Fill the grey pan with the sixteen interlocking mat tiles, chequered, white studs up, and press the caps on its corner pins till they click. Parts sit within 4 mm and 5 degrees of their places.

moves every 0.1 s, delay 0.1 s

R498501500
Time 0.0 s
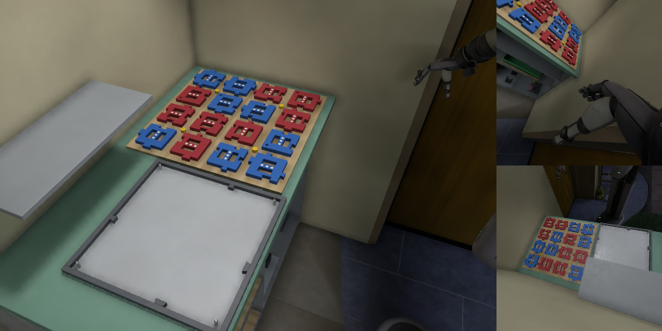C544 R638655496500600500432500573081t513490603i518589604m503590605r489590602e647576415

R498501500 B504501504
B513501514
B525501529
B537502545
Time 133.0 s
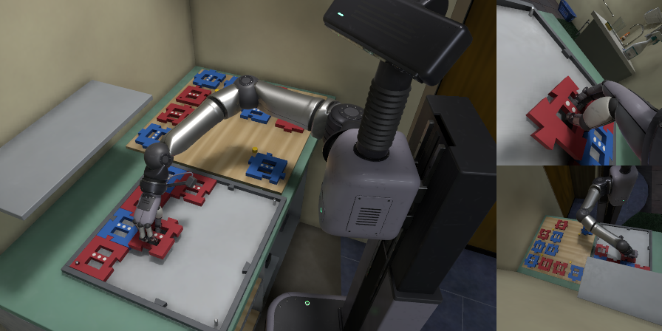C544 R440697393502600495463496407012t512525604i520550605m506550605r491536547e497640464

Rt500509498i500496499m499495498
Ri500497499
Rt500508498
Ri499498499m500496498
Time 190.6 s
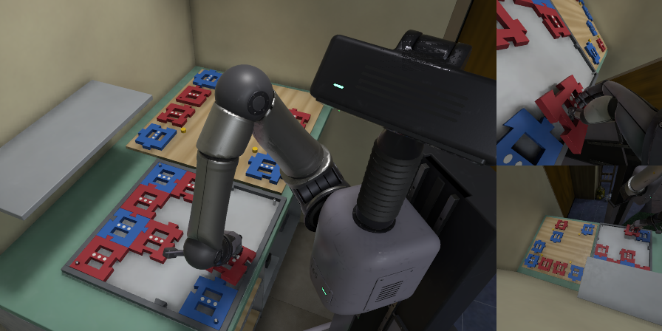C544 R487691370507600500536498593010t515536604i517559607m503558609r492534554e496582372

R497512501506493494500e499509469
R497514501506493494500e498511470
R497514502506494494500e497511474
R498513502
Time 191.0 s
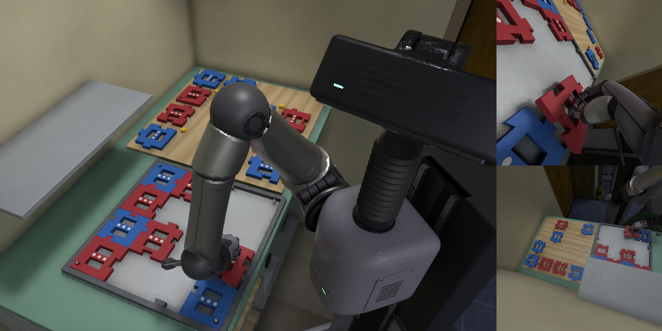C544 R486694371513599507529489595010t515536604i517559607m503558609r492534554e494586362

R497510501
R498507500501499499500
hold
hold
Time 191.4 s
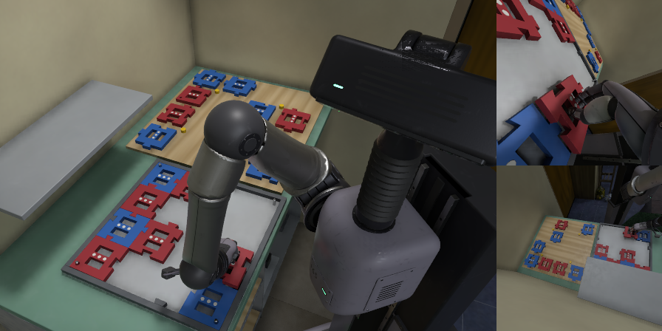C544 R486697371516598510526486595010t515536604i517559607m503558609r492534554e493588359

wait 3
R499502501
R498502502
hold
hold
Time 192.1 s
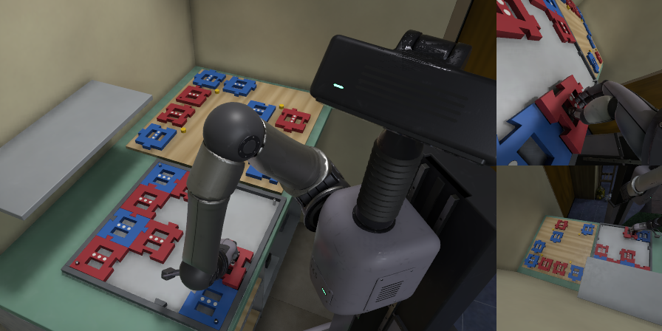C544 R486697372516598511526485595010t515536604i517559607m503558609r492534554e493589359

R499501501
hold
hold
R500502500
R501502500
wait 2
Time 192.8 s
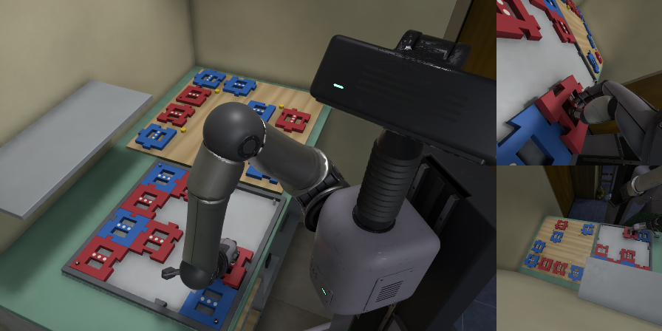C544 R486697372516598511526485595010t515536604i517559607m503558609r492534554e493589359

hold
R499502500
hold
hold
R499502500
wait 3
R500501500
hold
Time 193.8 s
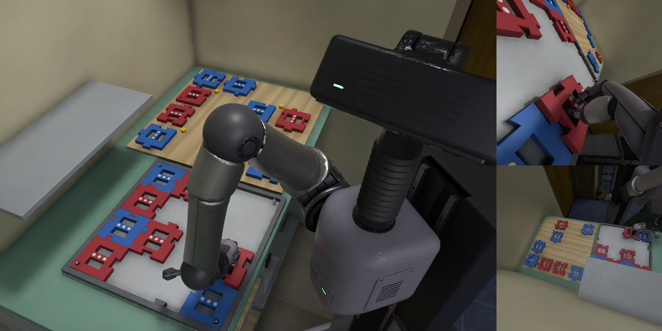C544 R486698372516598511526485595010t515536604i517559607m503558609r492534554e493589359

hold
hold
R498502499
hold
R498503499
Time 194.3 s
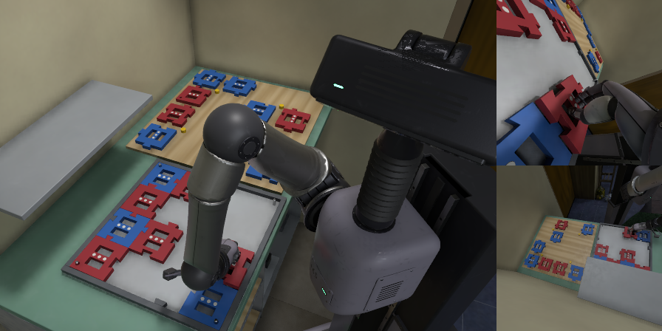C544 R486698371516598511526485595010t515536604i517559607m503558609r492534554e493589358

hold
hold
hold
R499502501
R499503501
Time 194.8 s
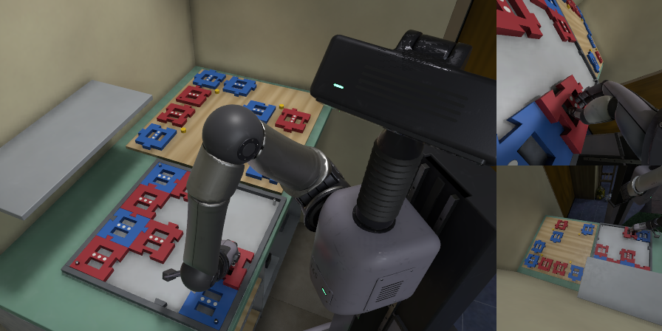C544 R486698371516598511526485595010t515536604i517559607m503558609r492534554e492589358

hold
hold
R499501501
hold
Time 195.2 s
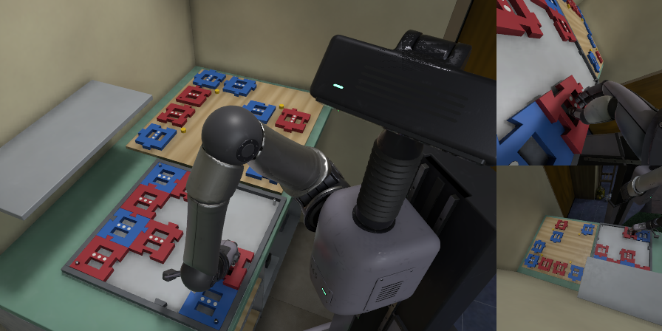C544 R486698371516598511526485595010t515536604i517559607m503558609r492534554e492589358

hold
hold
R499502501
R498502501
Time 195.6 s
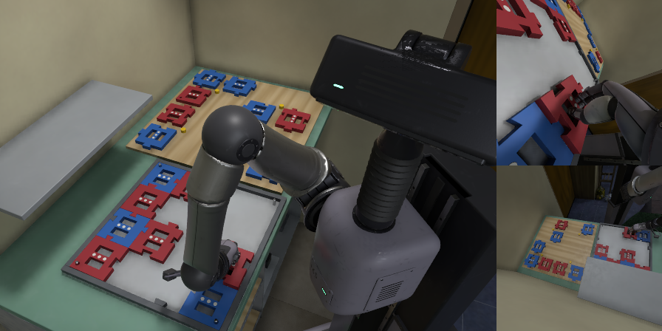C544 R486698372516598511526485595010t515536604i517559607m503558609r492534554e492589358

hold
R498502501500499500500
hold
hold
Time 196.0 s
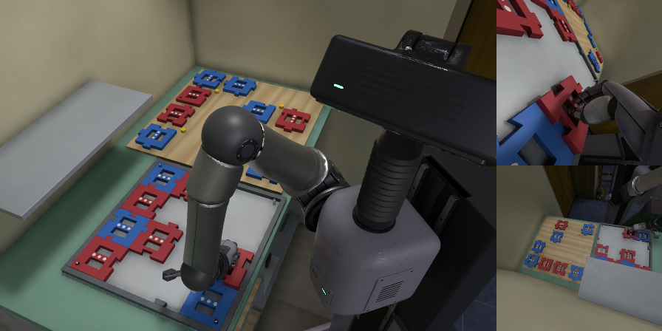C544 R486699372516598511525486596010t515536604i517559607m503558609r492534554e492590358

hold
R499503501
R499504501501500501500
R499506501
R499506500502500501500
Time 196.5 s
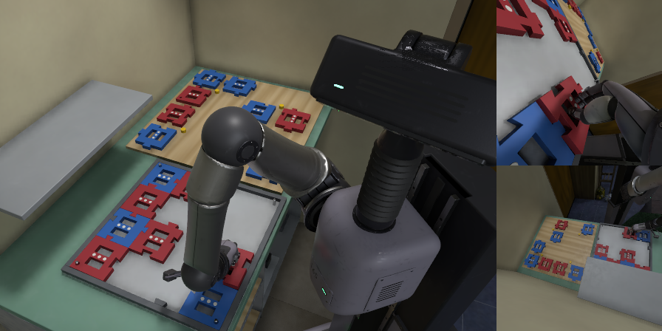C544 R486699372515598511525485596010t515536604i517559607m503558609r492534554e492590357

R499507501
R499507501501500501500
R499507501
R499507501
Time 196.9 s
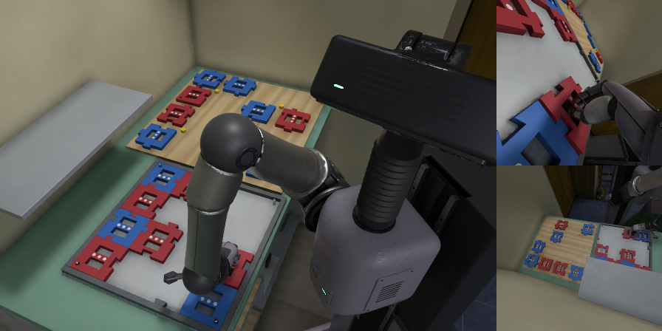C544 R486701372514598512526484595010t515536604i517559607m503558609r492534554e492591355

hold
hold
hold
Rt498490502i501505499m501506499
Rt498484503
